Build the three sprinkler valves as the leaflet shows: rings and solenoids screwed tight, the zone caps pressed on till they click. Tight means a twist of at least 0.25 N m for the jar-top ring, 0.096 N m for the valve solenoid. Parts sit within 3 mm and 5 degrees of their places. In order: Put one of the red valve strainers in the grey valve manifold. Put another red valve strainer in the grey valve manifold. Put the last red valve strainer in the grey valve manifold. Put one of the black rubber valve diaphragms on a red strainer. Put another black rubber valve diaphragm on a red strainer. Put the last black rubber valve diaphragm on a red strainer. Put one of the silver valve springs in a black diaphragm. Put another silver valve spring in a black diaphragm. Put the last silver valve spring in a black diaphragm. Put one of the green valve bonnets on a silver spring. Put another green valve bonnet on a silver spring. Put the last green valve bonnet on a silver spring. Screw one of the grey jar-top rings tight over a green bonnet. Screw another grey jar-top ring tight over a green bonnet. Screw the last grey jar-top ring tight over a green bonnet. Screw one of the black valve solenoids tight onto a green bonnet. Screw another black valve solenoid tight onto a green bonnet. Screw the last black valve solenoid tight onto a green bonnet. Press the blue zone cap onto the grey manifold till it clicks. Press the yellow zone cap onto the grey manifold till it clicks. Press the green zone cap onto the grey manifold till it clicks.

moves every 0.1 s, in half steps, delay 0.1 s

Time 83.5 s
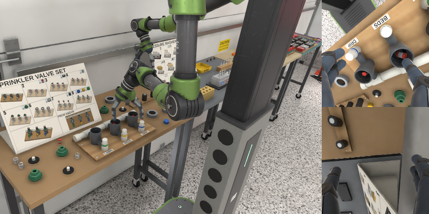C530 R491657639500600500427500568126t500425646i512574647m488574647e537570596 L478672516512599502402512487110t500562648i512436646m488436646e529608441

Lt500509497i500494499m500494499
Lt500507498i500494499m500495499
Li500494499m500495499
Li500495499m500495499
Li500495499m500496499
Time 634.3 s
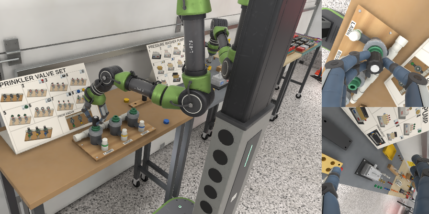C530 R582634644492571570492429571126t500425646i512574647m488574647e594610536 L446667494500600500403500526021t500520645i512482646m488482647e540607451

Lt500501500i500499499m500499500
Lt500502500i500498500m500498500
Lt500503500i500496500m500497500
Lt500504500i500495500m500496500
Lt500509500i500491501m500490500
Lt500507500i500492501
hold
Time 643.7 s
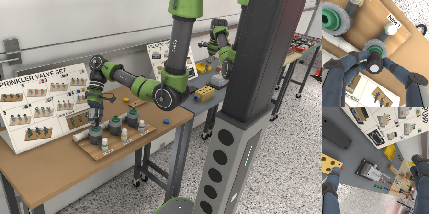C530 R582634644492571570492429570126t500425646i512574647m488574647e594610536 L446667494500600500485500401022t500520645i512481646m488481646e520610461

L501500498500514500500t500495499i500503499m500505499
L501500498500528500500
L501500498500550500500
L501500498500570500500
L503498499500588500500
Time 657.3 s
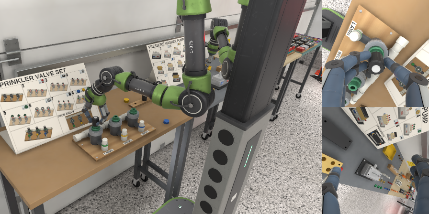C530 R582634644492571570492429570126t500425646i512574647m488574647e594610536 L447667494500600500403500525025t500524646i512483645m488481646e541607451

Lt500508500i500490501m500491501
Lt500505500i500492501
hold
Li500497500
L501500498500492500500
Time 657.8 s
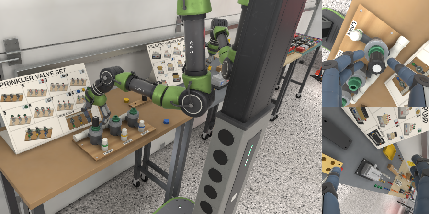C530 R582634644492571570492429570126t500425646i512574647m488574647e594610536 L447668494500600500403500525043t500531645i512471646m488471647e541607451

L501498498500476500500i500499500
L501498498500450500500
L501498498500422500500
L498498499500396500500
L498498499500376500500
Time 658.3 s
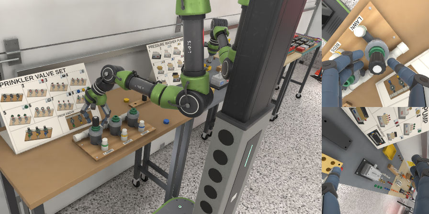C530 R582634644492571570492429570126t500425646i512574647m488574647e594610536 L447667494501600500400501496044t500531645i512470646m488471647e539607450

L498498499499364502500
L498498499499358502500
L498498499499366502500
L498498499497380501500
L500498500498402499500
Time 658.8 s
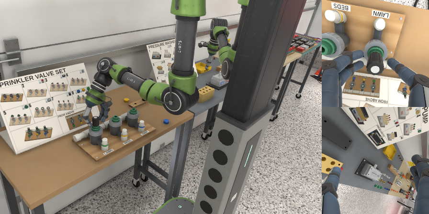C530 R582634644492571570492429570126t500425646i512574647m488574647e594610536 L447668494500600501444501417044t500531645i512470646m488471647e527609456

L501498498498426499500
L501498498498450499500
hold
hold
hold
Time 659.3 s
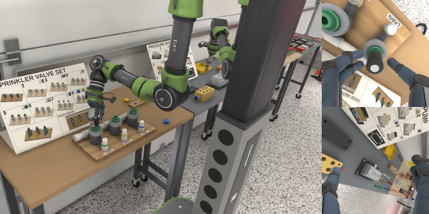C530 R582634644492571570492429570126t500425646i512574647m488574647e594610536 L446667494499600500484500401044t500531645i512470646m488471647e520610461

L503500499
hold
Lt500496500i500504500m500505499
Lt500488500i500511500m500512499
Li500511500m500511500
Lt500498500i500501500m500502500
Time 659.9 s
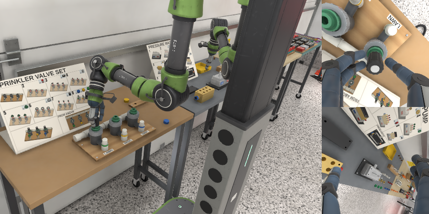C530 R582634644492571570492429570126t500425646i512574647m488574647e594610536 L447667494500600500484500401030t500524645i512476646m488478646e520610461

Lt500496498i500504499m500504499
Lt500494497i500504498m500505498
Lt500492498i500506499m500506499
Lt500495499i500503500
hold
L501498498500512500500
L501500498500528500500t500495499
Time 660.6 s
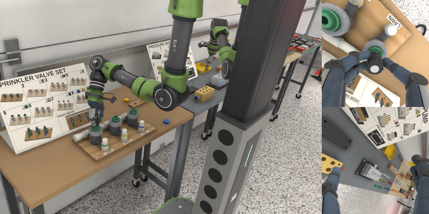C530 R582634644492571570492429570126t500425646i512574647m488574647e594610536 L447667494500600500484500401022t500520645i512482646m488481646e520610461

L502500497500550500500
L504500498500570500500
L504500498500588500500t500495499i500503499
L503500499500602500500t500494498i500504499m500506498
L503500499502612501500t500493498
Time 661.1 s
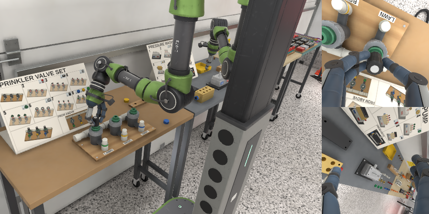C530 R582634644492571570492429570126t500425646i512574647m488574647e594610536 L447668494500600500451500413022t500520645i512482646m488481647e524610458

L503500499502616501500t500492498m500507498
L503500499502616501500m500506498
L502498501501614503500
L502498501501606503500
L501498503502594504500
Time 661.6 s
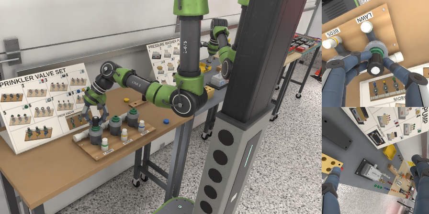C530 R582634644492571570492429570126t500425646i512574647m488574647e594610536 L447668494502600499404501474021t500521645i512485645m488482646e535608451

L502498501502574504500
L503498499502554501500
L504498500502532501500
L504498500
Lt500491497i500502499m500504499
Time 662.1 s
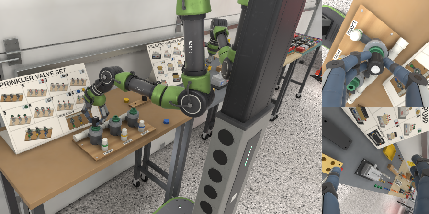C530 R582634644492571570492429570126t500425646i512574647m488574647e594610536 L446668494500600499403500523021t500521646i512484645m488482646e540607451

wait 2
Lt500493498m500503499
Lt500498500i500501500m500501500
Lt500501500i500499500m500499500
Lt500502500i500498500m500498500
Lt500503500i500496500m500496500
Lt500503500i500495500m500495500
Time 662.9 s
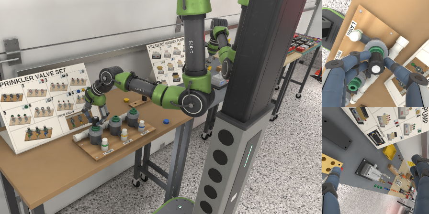C530 R582634644492571570492429570126t500425646i512574647m488574647e594610536 L447667494500600500403500525024t500524646i512483645m488481646e541607451

Lt500508499i500489500m500491500
Li500490501m500492500
Lt500504500
hold
L501498498500498500500
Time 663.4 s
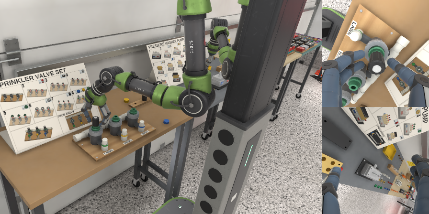C530 R582634644492571570492429570126t500425646i512574647m488574647e594610536 L447668494500600500403500525043t500531645i512472646m488472646e541607451

L501498498500484500500m500499500
L501498498500464500500i500499500
L501500498500434500500
L501500498500408500500
L500500500500386500500
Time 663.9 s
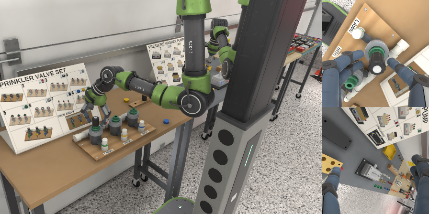C530 R582634644492571570492429570126t500425646i512574647m488574647e594610536 L447667494501600500400501509044t500531646i512471646m488470646e539607450

L500498500499370502500
L497498501499362502500
L498498499499360502500
L498498499497372501500
L499498497498388499500
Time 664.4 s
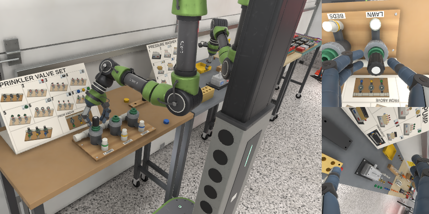C530 R582634644492571570492429570126t500425646i512574647m488574647e594610536 L447668494500600501430501429044t500531646i512470646m488470646e529609455

L501498498498414499500
L501498498498438499500
L503498499498464499500
hold
hold
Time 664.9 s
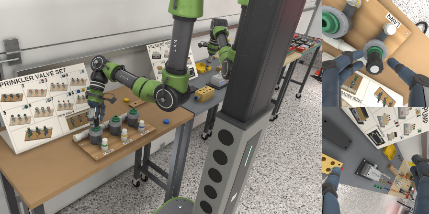C530 R582634644492571570492429570126t500425646i512574647m488574647e594610536 L447667494499600500482500402044t500531646i512470646m488470646e520610461

L501500498501498498500
hold
hold
hold
Lt500491500i500508500m500508500
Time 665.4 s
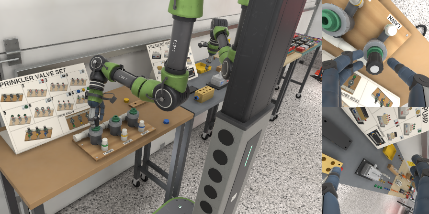C530 R582634644492571570492429570126t500425646i512574647m488574647e594610536 L447668494500600500484500401044t500531646i512470646m488470646e520610461

Lt500488500i500512500m500512500
L500498500t500487500i500512500m500512500
Lt500498499i500501500m500501500
Lt500494498i500503499m500503499
Lt500488495i500507497m500508497
Lt500484493i500511496m500511496
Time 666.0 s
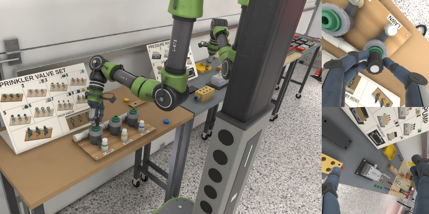C530 R582634644492571570492429570126t500425646i512574647m488574647e594610536 L447667494500600500484500401023t500520645i512481646m488480646e519610461

L501498498t500485494i500509497
Lt500485494i500509497m500511496
hold
Lt500490497i500505499m500508498
Lt500489497i500506499
Lt500487496i500507498m500510497
Lt500486495i500509497m500511497
Lt500485494m500512496
hold
Lt500486494m500511496
L500498500500506500500t500485494i500509497
L500498500500512500500
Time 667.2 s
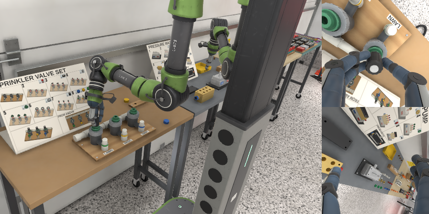C530 R582634644492571570492429570126t500425646i512574647m488574647e594610536 L447668494500600500484500401020t500519645i512483646m488481646e520610461

L500498500500522500500
L500500500499528502500
L501500498499534502500
L501500498500536500500
L502498501500532500500
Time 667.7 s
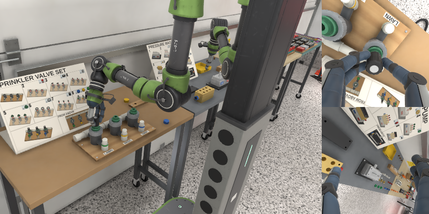C530 R582634644492571570492429570126t500425646i512574647m488574647e594610536 L446668494500600500471500404019t500518645i512483646m488481646e521610460

L502498501500526500500
L502500501500518500500
hold
hold
hold
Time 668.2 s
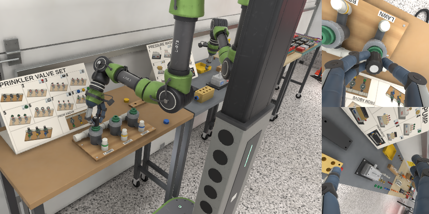C530 R582634644492571570492429570126t500425646i512574647m488574647e594610536 L446668494500600500456500410020t500519645i512482646m488482646e523610459

hold
Lt500493498i500505499m500505499
Lt500499500i500501500m500500501
Lt500501500i500499500m500498500
L503500499t500502500i500497500m500497500
Lt500503500i500496500m500496500
Lt500508500i500491500m500492500
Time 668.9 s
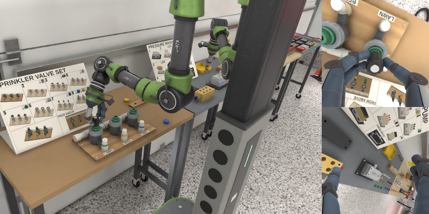C530 R582634644492571570492429570126t500425646i512574647m488574647e594610536 L446668494500600500455500411025t500522645i512480646m488479646e523610458

Lt500518499i500484500m500485500
Lt500514500
Lm500491500
Li500496500
hold
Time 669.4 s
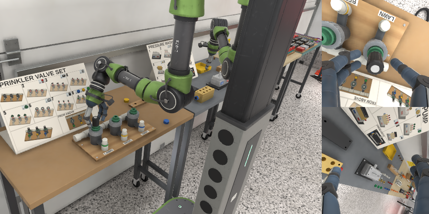C530 R582634644492571570492429570126t500425646i512574647m488574647e594610536 L446668494500600500455500411056t500538645i512465646m488465646e523610458

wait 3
L501486498
L503470499
L503450499
L504438500502502501500
L510438515502510501500
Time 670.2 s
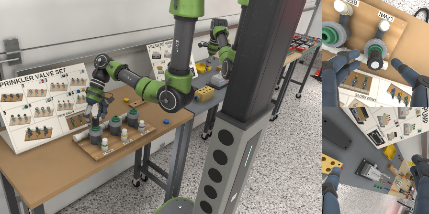C530 R582634644492571570492429570126t500425646i512574647m488574647e594610536 L447664494500600500455500411057t500538645i512464646m488464646e523610458

L520448534500518500500
L527466557500530500500
L533484575500538500500
L538496582500542500500
L541502586500544500500
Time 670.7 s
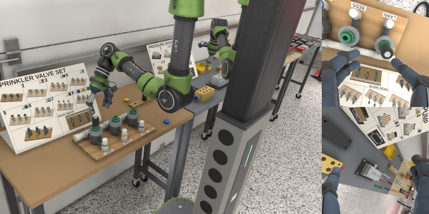C530 R582634644492571570492429570126t500425646i512574647m488574647e594610536 L450655502500600500443500418057t500538645i512464646m488464646e523610458

L542506587501544498500
L542508587503546499500
L542506587503546499500
L542506587503546499500
L544504588503544499500
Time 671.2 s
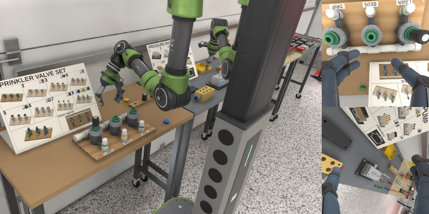C530 R582634644492571570492429570126t500425646i512574647m488574647e594610536 L458656520500600500420500440057t500538645i512464646m488464646e520610460

L544506588500544500500
L544510592500544500500
L545514595502546501500
L544520599503546499500
L546522600503546499500
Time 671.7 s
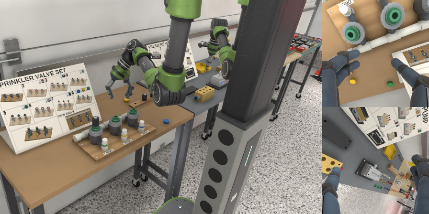C530 R582634644492571570492429570126t500425646i512574647m488574647e594610536 L467658539500600499405499468057t500538645i512464646m488464646e517610466

L548522601501544498500
L549522600501544498500
L551524601501544498500
L551526601503546499500
L552526602503546499500
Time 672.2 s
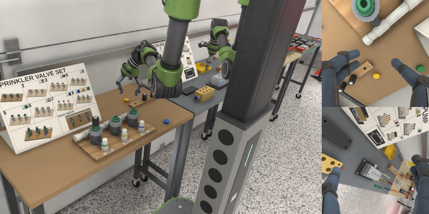C530 R582634644492571570492430571126t500425646i512574647m488574647e594610536 L477663560500600499400500500057t500538645i512464646m488464646e515609477

L553524600503546499500
L553524600503544499500
L550522598502544501500
L544528592502540501500
L537532584502536501500
